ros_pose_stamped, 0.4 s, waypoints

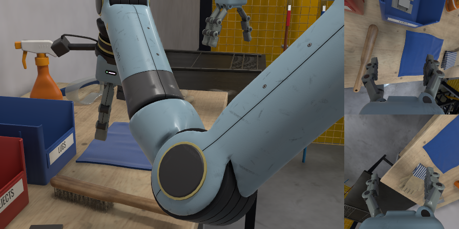R 629 -11 206, 0 0 -100, 0 100 0, 104. L 499 394 130, 36 0 -93, 75 -60 29, 104. Camera -155 682 398, 78 -52 -35, -55 -83 0
right_pose: {position: {x: 0.6290, y: -0.0106, z: 0.2064}, orientation: {x: 0.000, y: -1.000, z: 0.000, w: 0.000}}
right_gripper: {position: 0.1040}
left_pose: {position: {x: 0.4991, y: 0.3942, z: 0.1301}, orientation: {x: 0.879, y: 0.442, z: 0.162, w: 0.083}}
left_gripper: {position: 0.1040}

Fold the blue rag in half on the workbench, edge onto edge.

right_pose: {position: {x: 0.6288, y: -0.0105, z: 0.2065}, orientation: {x: 0.000, y: -1.000, z: 0.000, w: 0.000}}
left_pose: {position: {x: 0.5215, y: 0.3420, z: 0.1428}, orientation: {x: 0.913, y: 0.356, z: 0.187, w: 0.076}}
